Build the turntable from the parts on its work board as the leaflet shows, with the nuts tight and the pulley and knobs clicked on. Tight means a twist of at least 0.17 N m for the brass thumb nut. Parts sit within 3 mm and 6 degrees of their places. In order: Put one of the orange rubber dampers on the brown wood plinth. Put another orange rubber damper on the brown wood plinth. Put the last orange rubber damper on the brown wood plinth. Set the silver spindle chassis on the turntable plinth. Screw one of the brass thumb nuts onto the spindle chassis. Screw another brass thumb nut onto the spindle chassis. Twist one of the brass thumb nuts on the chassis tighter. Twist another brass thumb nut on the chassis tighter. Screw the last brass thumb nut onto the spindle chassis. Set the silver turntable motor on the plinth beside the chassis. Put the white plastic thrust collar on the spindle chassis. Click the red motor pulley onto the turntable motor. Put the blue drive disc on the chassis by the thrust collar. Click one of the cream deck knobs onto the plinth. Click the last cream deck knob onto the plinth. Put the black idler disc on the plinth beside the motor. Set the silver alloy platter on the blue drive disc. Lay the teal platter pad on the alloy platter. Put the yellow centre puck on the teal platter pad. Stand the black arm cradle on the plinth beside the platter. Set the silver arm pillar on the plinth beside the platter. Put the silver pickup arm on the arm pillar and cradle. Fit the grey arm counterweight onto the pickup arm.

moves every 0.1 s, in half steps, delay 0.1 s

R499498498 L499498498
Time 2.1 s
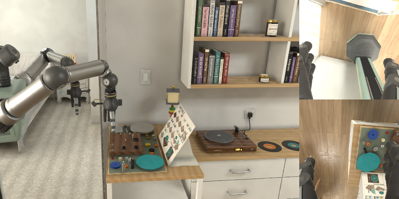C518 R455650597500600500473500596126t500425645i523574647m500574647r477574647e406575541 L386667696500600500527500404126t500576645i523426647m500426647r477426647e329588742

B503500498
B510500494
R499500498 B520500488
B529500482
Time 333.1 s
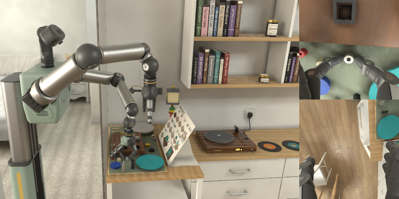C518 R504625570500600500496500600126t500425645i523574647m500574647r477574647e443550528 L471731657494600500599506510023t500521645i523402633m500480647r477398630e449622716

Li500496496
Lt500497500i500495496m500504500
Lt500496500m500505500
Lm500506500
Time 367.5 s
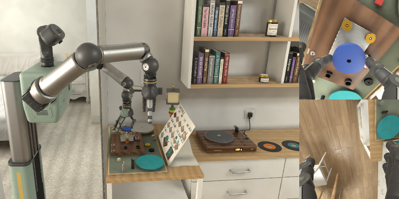C518 R504625570500600500496500600126t500425645i523574647m500574647r477574647e443549528 L466705711498600499586502551059t500539645i523418643m500462647r477418643e415600752

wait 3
L497498500
hold
L497500500
L497502500
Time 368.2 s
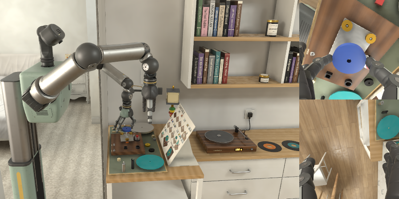C518 R504625570500600500496500600126t500425645i523574647m500574647r477574647e443549528 L466706711498600499586502551059t500539645i523418643m500462647r477418643e415600752

L497502500
L499502498
L499502498
L497502500
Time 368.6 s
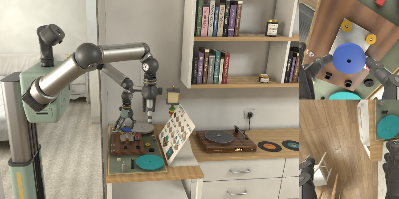C518 R504625570500600500496500600126t500425645i523574647m500574647r477574647e443549528 L466707711498600499586502551059t500539645i523418643m500462647r477418643e415600752

hold
L499500498t500494500m500509499
hold
hold
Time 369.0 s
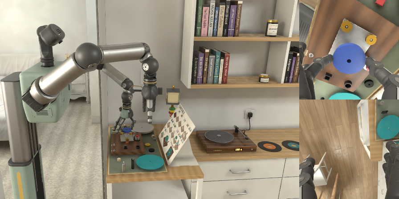C518 R504625570500600500496500600126t500425645i523574647m500574647r477574647e443549528 L466708711498600499586502551058t500539645i523418643m500463647r477418643e416601751

Lt500493499
hold
Li500499500r500499499
L499502498i500499499
L499506498
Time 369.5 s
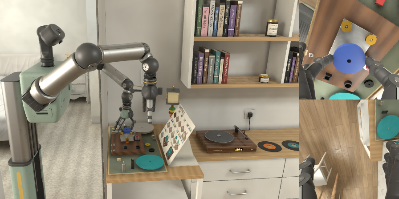C518 R504625570500600500496500600126t500425645i523574647m500574647r477574647e443549528 L466708711498600499586502551057t500539645i523417643m500464647r477418643e416601751

L499512498m500509498
L498516497t500495500i500499500m500507499r500499500
L496520498t500496500i500497499r500497499
L497524500t500494499i500498499m500510498
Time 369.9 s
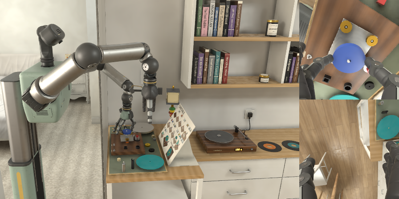C518 R504625570500600500496500600126t500425645i523574647m500574647r477574647e443549528 L466710711498600499586502551057t500538645i523417642m500463647r477417642e416602751

L499522498i500501500m500511498r500499500
L497518500r500502501
L499510498m500508499
L499508498t500498500i500498499m500506500r500500499
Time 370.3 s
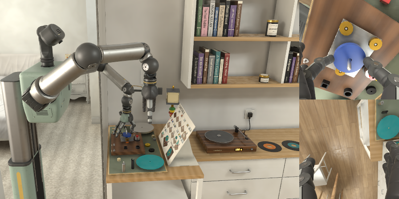C518 R504625570500600500496500600126t500425645i523574647m500574647r477574647e443549528 L466715711498600499586502551052t500536644i523416642m500466646r477415642e418604750

L500506500t500499500i500495498m500504500r500496497
L500508500i500494497m500504500r500494497
L499506498t500502501i500493496m500502500r500492496
L499504498t500507501i500490493m500497500r500490493
